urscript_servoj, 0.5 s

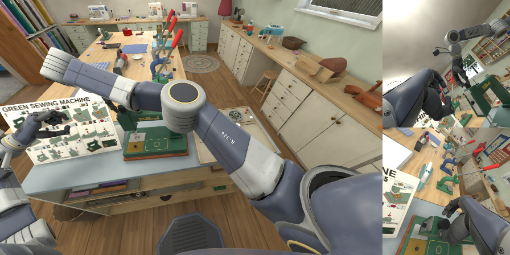R joints -39 99 -90 19 57 -90 75, 580 199 274, 0 0 -100, 94 -34 0, 36, tips 14 18 124, 23 68 125, 6 70 125, -10 42 58, -22 40 52. L joints 63 48 -30 59 126 -93 -76, 515 364 273, 46 -79 -41, -23 34 -91, 12, tips 17 -28 106, 17 -66 108, 6 -43 74, -10 -40 66, -21 -39 59. Torso joints 648. Base. Head -11 50. Camera 110 -12 625, 63 -13 -76, -20 -98 0
servoj([-0.6791, 1.7360, -1.5767, 0.3232, 0.9998, -1.5680, 1.3060]) # right
rq_move(159) # right
set_thumb([0.014, 0.018, 0.124]) # right
set_index([0.023, 0.068, 0.125]) # right
set_middle([0.006, 0.070, 0.125]) # right
set_ring([-0.010, 0.042, 0.058]) # right
set_little([-0.022, 0.040, 0.052]) # right
servoj([1.0987, 0.8413, -0.5276, 1.0273, 2.2052, -1.6199, -1.3267]) # left
rq_move(224) # left
set_thumb([0.017, -0.028, 0.106]) # left
set_index([0.017, -0.066, 0.108]) # left
set_middle([0.006, -0.043, 0.074]) # left
set_ring([-0.010, -0.040, 0.066]) # left
set_little([-0.021, -0.039, 0.059]) # left
set_torso([0.648])
set_base([0.000, 0.000, 0.0000])
set_head([-0.1998, 0.8687])

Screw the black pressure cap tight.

servoj([-0.6060, 1.7369, -1.5579, 0.4539, 1.0089, -1.5540, 1.2960]) # right
rq_move(162) # right
set_thumb([0.015, 0.021, 0.125]) # right
set_index([0.023, 0.071, 0.125]) # right
set_middle([0.006, 0.072, 0.125]) # right
set_ring([-0.010, 0.041, 0.065]) # right
set_little([-0.021, 0.039, 0.059]) # right
servoj([1.0985, 0.8413, -0.5278, 1.0283, 2.2050, -1.6191, -1.3261]) # left
set_middle([0.006, -0.044, 0.073]) # left
set_base([0.000, 0.000, 0.0002])
